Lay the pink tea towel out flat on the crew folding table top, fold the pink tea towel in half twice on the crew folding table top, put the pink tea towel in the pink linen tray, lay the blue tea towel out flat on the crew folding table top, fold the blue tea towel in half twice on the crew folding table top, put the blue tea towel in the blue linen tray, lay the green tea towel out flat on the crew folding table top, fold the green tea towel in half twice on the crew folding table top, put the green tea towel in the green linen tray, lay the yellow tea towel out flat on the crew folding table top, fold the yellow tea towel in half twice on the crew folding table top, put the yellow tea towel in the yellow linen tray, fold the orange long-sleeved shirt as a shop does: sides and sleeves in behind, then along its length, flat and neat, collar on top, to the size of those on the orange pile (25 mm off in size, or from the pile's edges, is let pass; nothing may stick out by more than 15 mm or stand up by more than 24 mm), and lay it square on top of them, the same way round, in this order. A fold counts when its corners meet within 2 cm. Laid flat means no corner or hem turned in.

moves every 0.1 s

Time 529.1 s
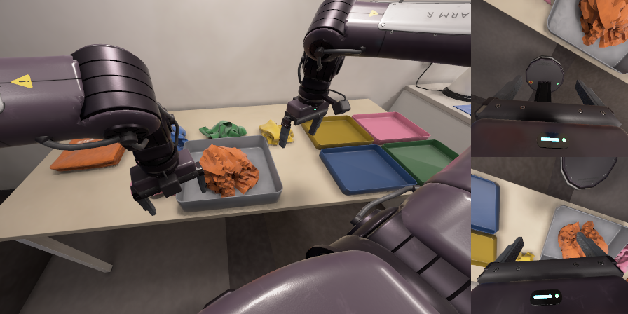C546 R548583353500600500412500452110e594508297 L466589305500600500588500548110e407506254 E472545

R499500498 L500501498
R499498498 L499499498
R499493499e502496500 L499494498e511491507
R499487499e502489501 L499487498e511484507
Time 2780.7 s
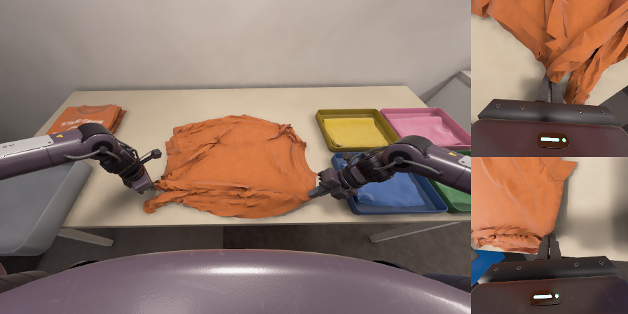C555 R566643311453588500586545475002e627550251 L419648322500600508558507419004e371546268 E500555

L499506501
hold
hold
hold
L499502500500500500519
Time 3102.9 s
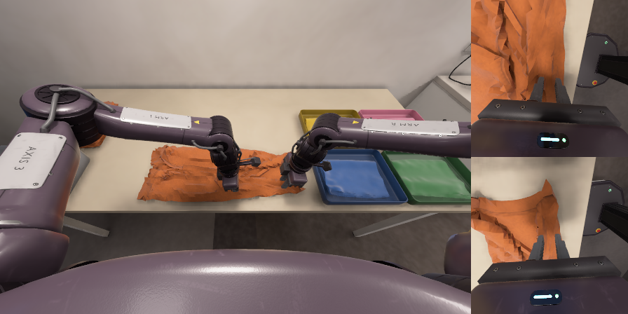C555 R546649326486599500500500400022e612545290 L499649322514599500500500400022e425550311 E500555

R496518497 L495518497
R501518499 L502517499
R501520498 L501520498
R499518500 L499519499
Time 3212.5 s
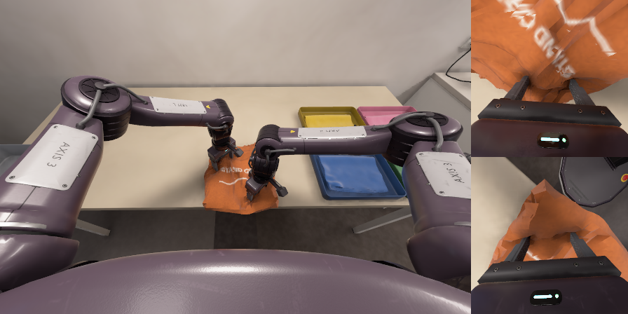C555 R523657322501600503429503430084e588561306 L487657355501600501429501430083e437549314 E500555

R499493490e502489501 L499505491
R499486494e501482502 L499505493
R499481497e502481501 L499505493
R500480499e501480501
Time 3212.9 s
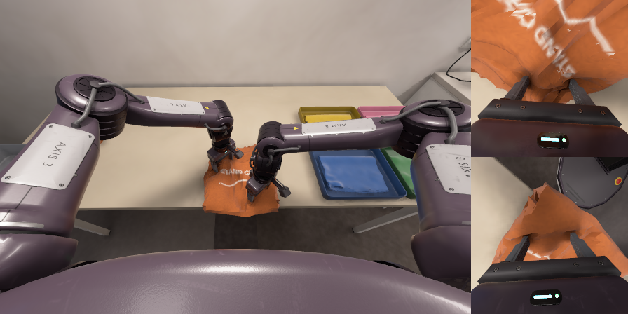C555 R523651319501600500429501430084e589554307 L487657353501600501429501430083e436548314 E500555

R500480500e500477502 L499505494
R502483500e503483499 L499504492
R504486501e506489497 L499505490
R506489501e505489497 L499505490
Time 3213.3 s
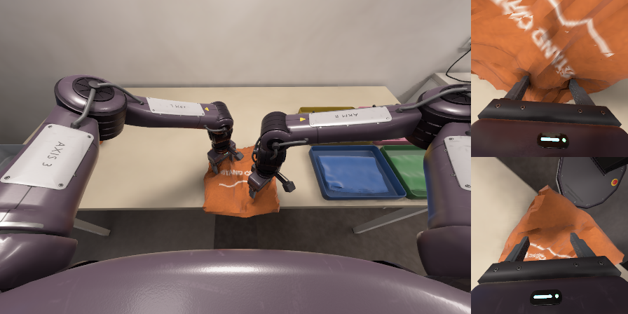C555 R524644319500600500429500430084e590547306 L487657352501600501429501430083e436549313 E500555

R506489501e505487497 L499504489
R506489501e506485496 L499504488
R507490501e505487496 L499504489
R508490501e506489495 L498503490
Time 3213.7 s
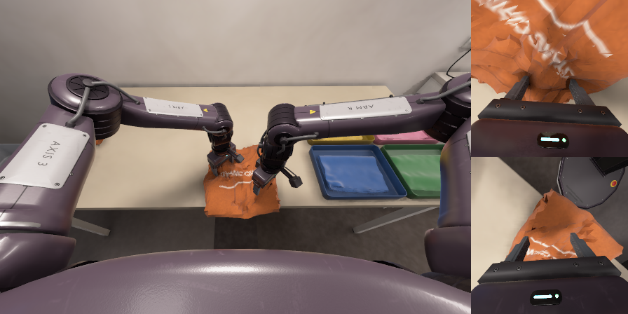C555 R527637320500600500429500430084e593541304 L487657348500600501429501430083e434548313 E500555

R509491501e507486494 L498500490
R515491500e510484491 L498493492
R521490501e516486487 L499486495
R524492500e520492485 L499481498
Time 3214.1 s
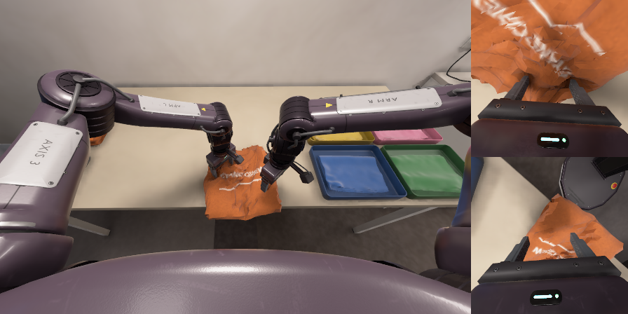C555 R533633321500600500429500430084e598535300 L487654346500600500429500430083e432545313 E500555

R526492500 L499479499
R525491501 L499478499
R524492501 L499480498
R521493501 L499483499
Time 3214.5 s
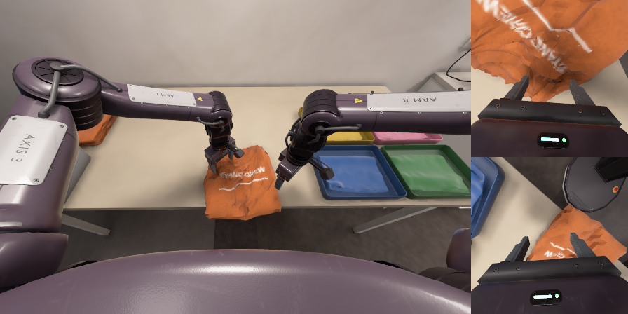C555 R545629321500600500429500430084e607534292 L487644346500600500429500430083e430540312 E500555

R516495500 L499487500
R508498499 L499493500
hold
hold
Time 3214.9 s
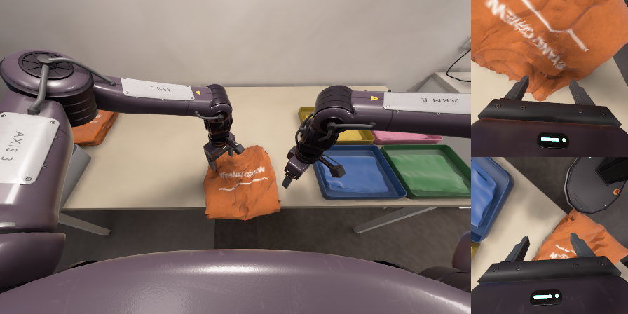C555 R550627322500600500429500430084e610533289 L487640346500600500429500430083e429538312 E500555

hold
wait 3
R499501500
hold
hold
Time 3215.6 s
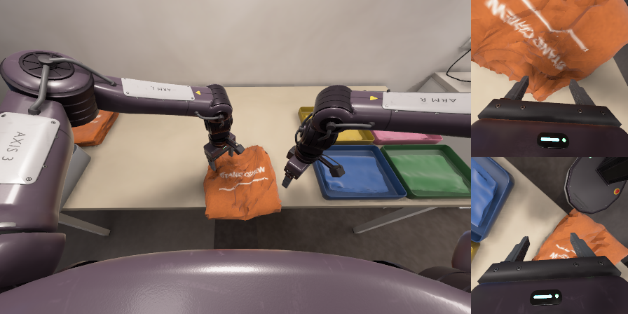C555 R550628322500600500429500430084e610533289 L487640346500600500429500430083e429538312 E500555

hold
R500499498500498500503 L494499497501502500500
R503498498500495500493 L488497494501503500493
R506497497500491500500 L477493490502506500500
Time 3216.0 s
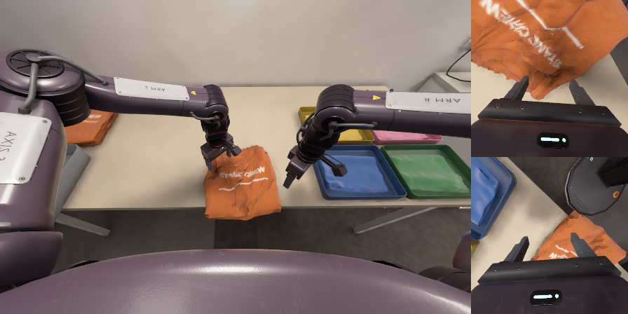C555 R550627322500600500431500427086e611533289 L485640345500600501427501431083e427537311 E500555

R509496496500487500485 L468490486503508501486
R510494496500484500500e507494490 L462489484503509501500e466484485
R511494496500483500494 L461489483503510501488e465484482
R512494496500482500500 L460489483503511501500e464487479
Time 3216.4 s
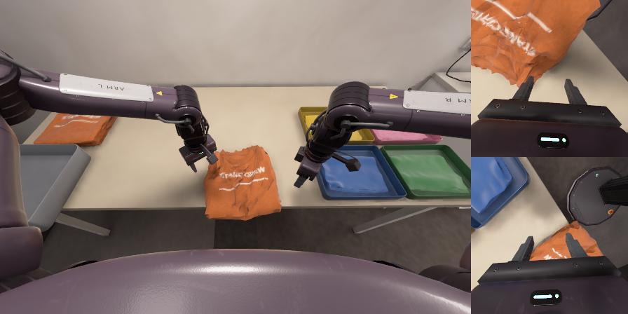C555 R556625320500600500452500412065e614532284 L467634338499600506417503444063e412531304 E500555

R512494496500482499494 L459488483502511501493e464489476
R512493496500483499500 L459487484502510501500e464490472
R513494496500483500494 L460487484503510501494e465492469
R513494495500483500500 L461489483503511501500e463502466
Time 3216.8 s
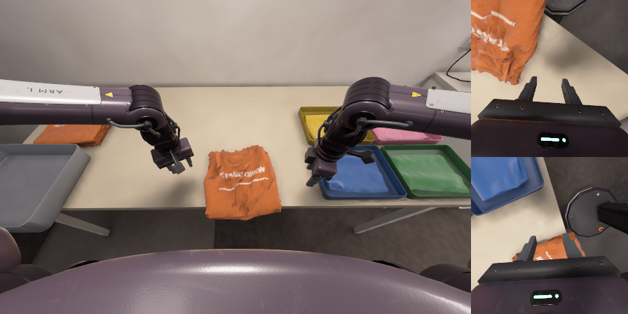C555 R562621319500600500477500403053e618531278 L450628331499599511409504458050e395527292 E500555

R512494495500483500494 L461489482503511501493e462510462
R512494495500483500500 L458489482503510501500
R512494496500483500494 L458488483503510501494
R512494496500484499500 L462488484503510501500
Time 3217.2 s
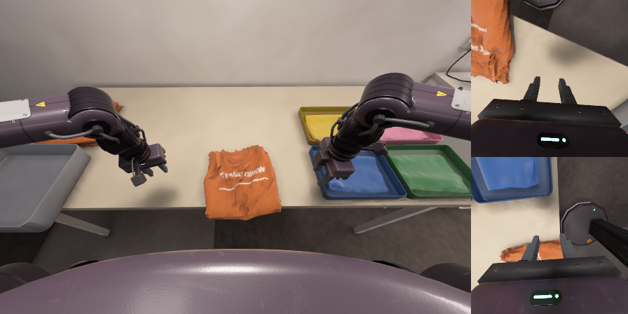C555 R568618318500600500503500400041e622532273 L433622324500599515404505473037e379532272 E500555

R511495497500485499500 L466489485502509502500
R508497497500489500500 L474493489501506502500
R505499498500493500500 L484496494501504501500
R502500499 L493498497
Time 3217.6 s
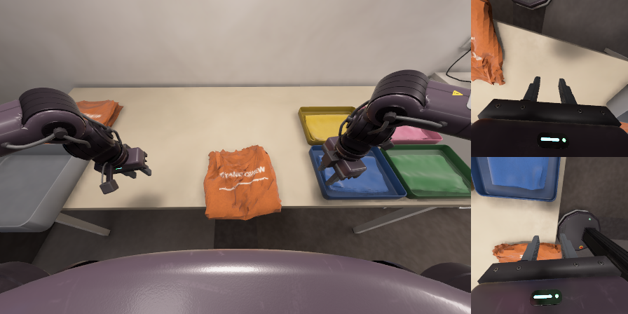C555 R571617317500600500518500402041e624533269 L424619320500598518402504482037e372538258 E500555

R500500499501499500503 L497500499500500500503
L499501499
hold
R499500500500501499497
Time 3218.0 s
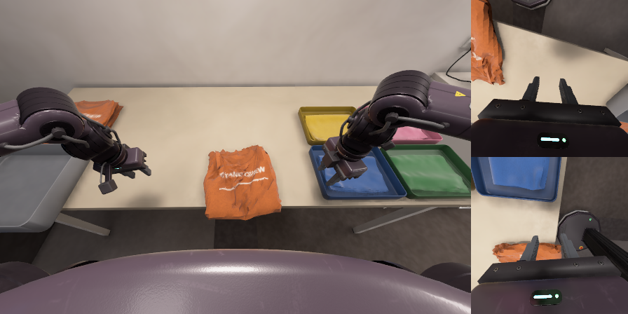C555 R571617317500600500519500402044e624533268 L423619320500598518402504482040e372538257 E500555

L499501499500500500496
R499501499500500500500
R499501498500500500506
R499501499500500500500 L499501499500500500506
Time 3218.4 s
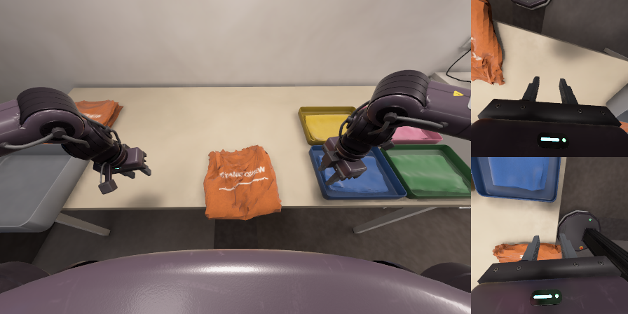C555 R571617317501600500518500402040e624533269 L423619320500598517402503482037e372538257 E500555

R499500499
R495502499500498500500
R487506500500496500500
R478512501500493500497e488492521
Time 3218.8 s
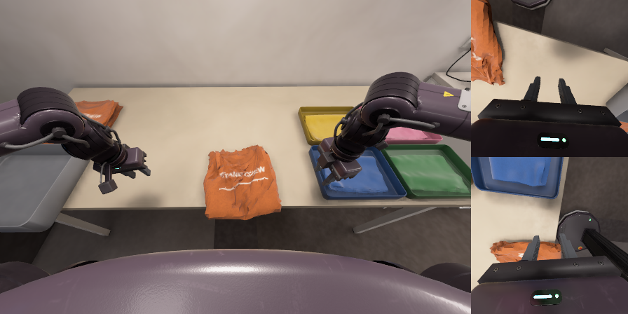C555 R567619317500600500522500402037e622533271 L423619320500598517402503482036e372538258 E500555

R469517502500490500507
R463519502500488500500
R462520502500487500500
R462519501501487500496
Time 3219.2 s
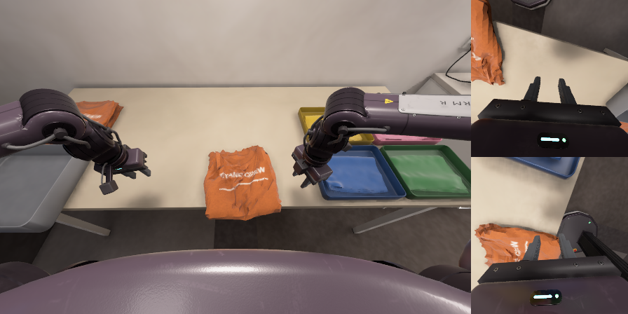C555 R552628318501600500540499408037e613531285 L423620320500598517402503482036e372538258 E500555

R463519501501487500500e472500530
R463519501500487501494e469502529
R463520500500487501504e469505527
R465520500500488500500
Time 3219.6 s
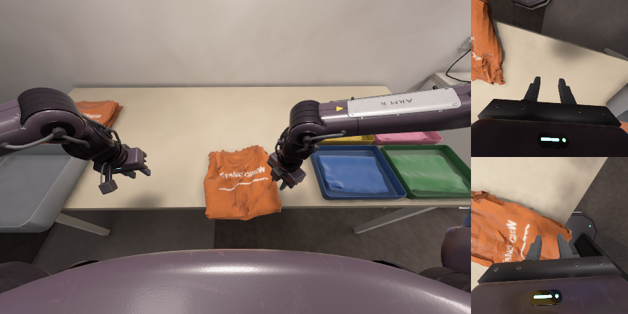C555 R538634319500600500555500417031e600532298 L423619320500598517402503482036e372538257 E500555

R469520500500489500500
R476518500500492500500
R488518499501496500500
R496518499501499501503
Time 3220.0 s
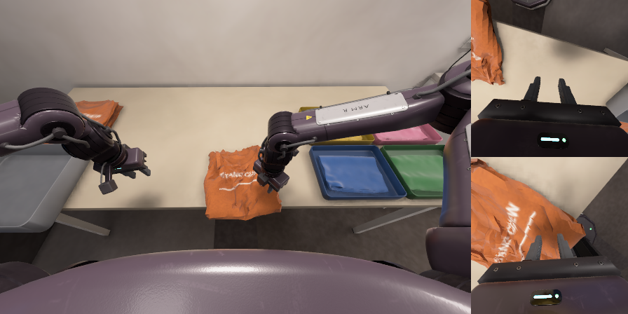C555 R528643319501600500565499424031e590536305 L423619320500598517402503482036e372538257 E500555

R499518498
R499518499
R499518499
R499518500500500500496
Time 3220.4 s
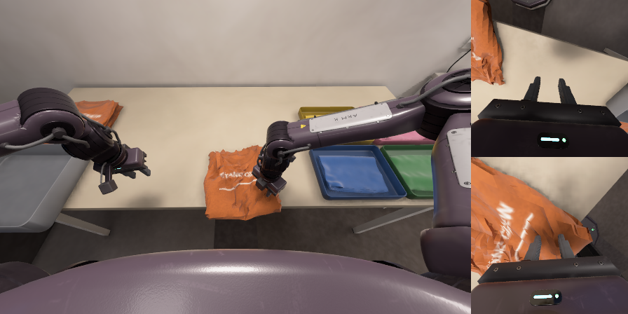C555 R528651319500600500565500424034e589541307 L423619320500598517402503482036e372538257 E500555

R500518499
R500516498500500500495
R500512496e496503502
R501508492
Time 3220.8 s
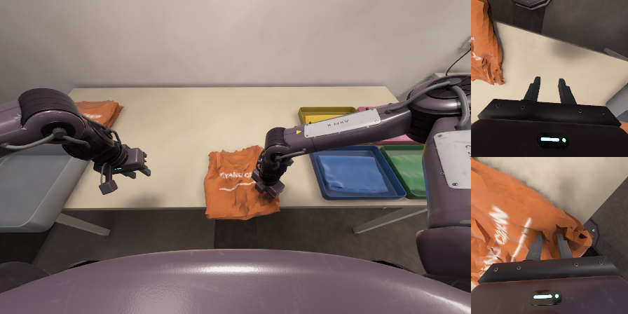C555 R528656319500600500565500424030e587545308 L423620320500598517402503482036e372539258 E500555

R501506488
R501505485500500500500
R501501485
R501494488
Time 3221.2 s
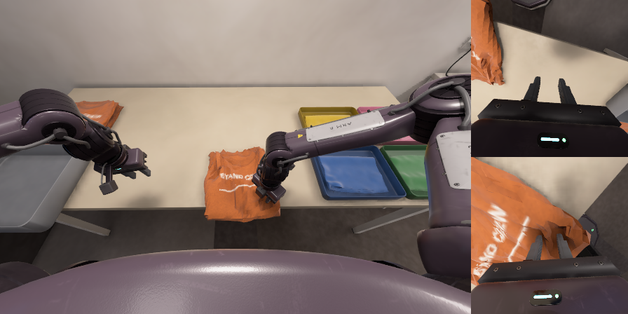C555 R528656315501600501565500424029e588544307 L423620320500598517402503482036e372538258 E500555

R501484494500500500504
R502476498
R502473499
R505474499
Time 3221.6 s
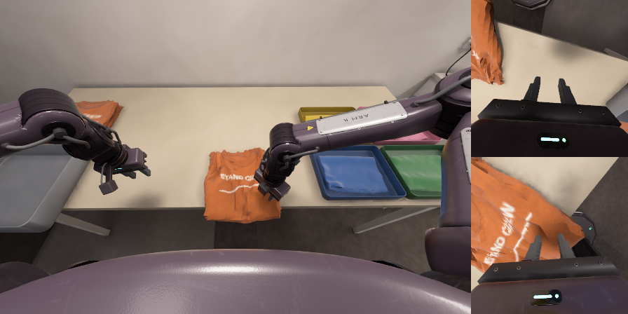C555 R529645313500600501565500424033e591539305 L423620320500598517402503482036e372538257 E500555

R511475498
R520476498
R530478498e529484476
R536481498e532486471
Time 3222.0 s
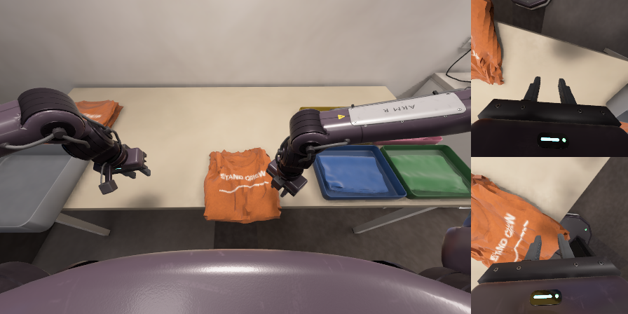C555 R539634313500600501565500424033e601532298 L423619320500598517402503482036e372538257 E500555

R539482498499500500505
R539482498499500500504
R539482499
R538482498500500499506
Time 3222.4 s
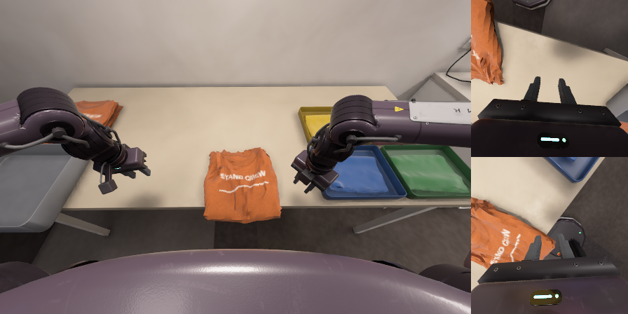C555 R557626313500600500565500424034e616530282 L423619320500598517402503482036e372538257 E500555

R538482498
R533485498500500499503
R525489497e512503477
R515494498e506500487
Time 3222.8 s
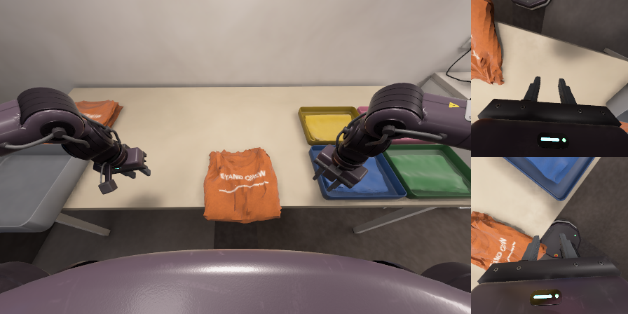C555 R569620312500600500565500424040e624533268 L423619320500598517402503482036e372538258 E500555

R506498499
hold
hold
hold
B500501500
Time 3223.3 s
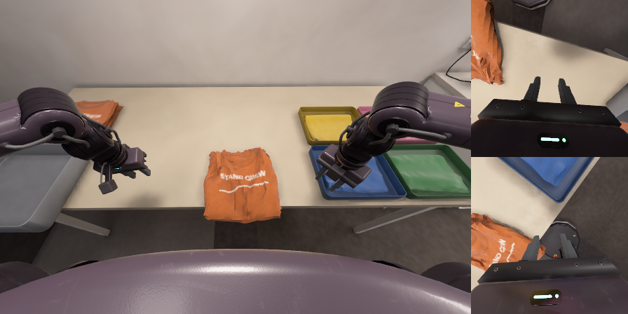C555 R571620312501600500565500424040e625533267 L423619320500598517402503482036e372538258 E500555

B500504500
B500510500
B501516500
B501522500
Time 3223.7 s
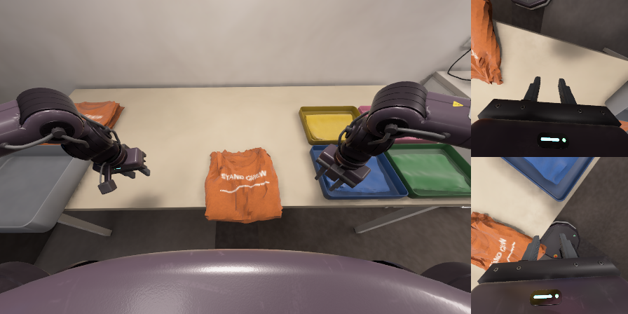C555 R569620312500600500565500424040e621533268 L422619320499598517402503482036e368539257 E500555

B501527501
B501531501
B501534501
B501537500
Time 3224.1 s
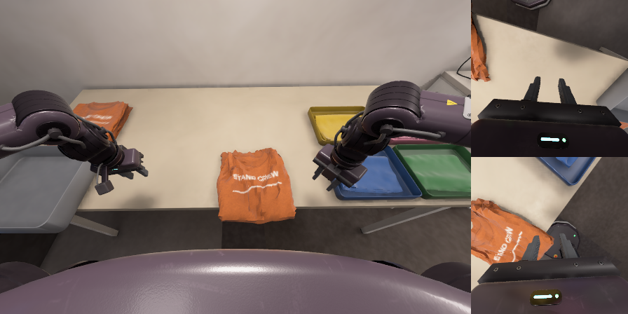C555 R567620312501600500565499424040e620532269 L420620320500598517402504482036e368540255 E500555

R501501499 B502540500
B502545500
B502549500
B502553500
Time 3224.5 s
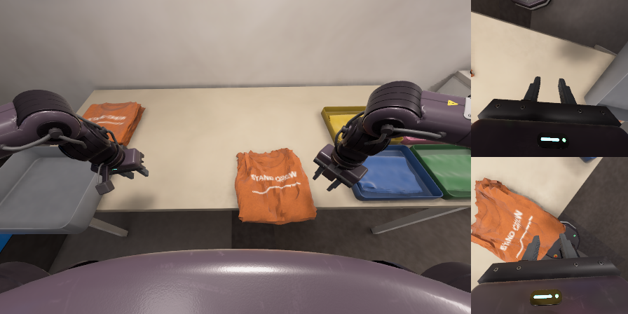C555 R567620312500600500565500424040e619532269 L420619320500598517402503482036e367540256 E500555

B502556501
B502560501
B502562500
B503564500
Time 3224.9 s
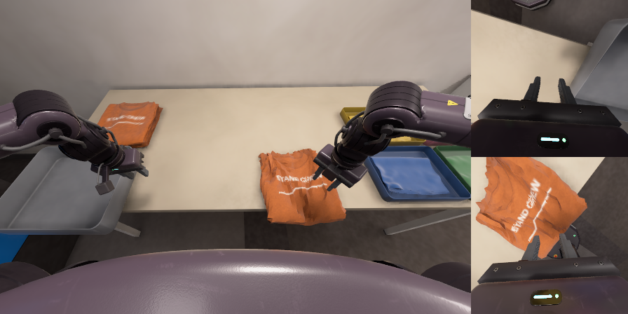C555 R567620312501600500565500424040e620532269 L420619320500598517402503482036e368540256 E500555

B503566500
B502567500
B502572501
B503569501
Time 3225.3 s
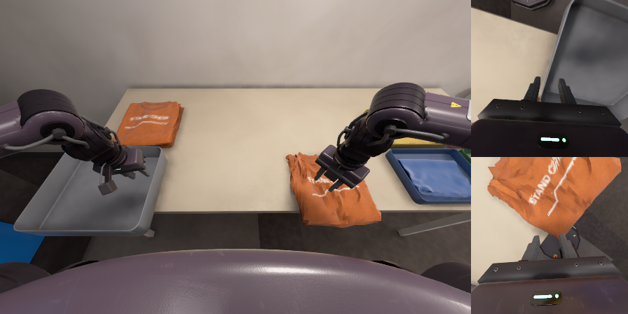C555 R571620312501600500565499424040e626533267 L424620319501599517402504482036e373539257 E500555

B503568501
B502567500
B502567500
B503566501
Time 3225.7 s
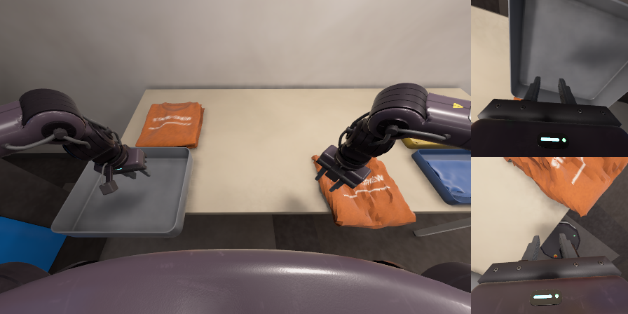C555 R571620312501600500565499424040e625534266 L424620319500598517402503482036e372539257 E500555

B503565501
B502563500
B502562500
B502559500
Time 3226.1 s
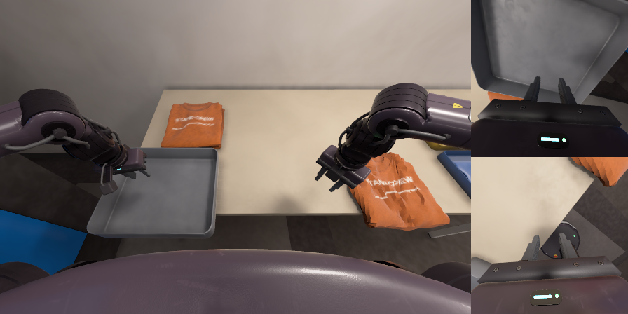C555 R571620312501600500565499424040e625534266 L424620319500598517402503482036e372539257 E500555

B502556501
B502553501
B502549500
B502545500
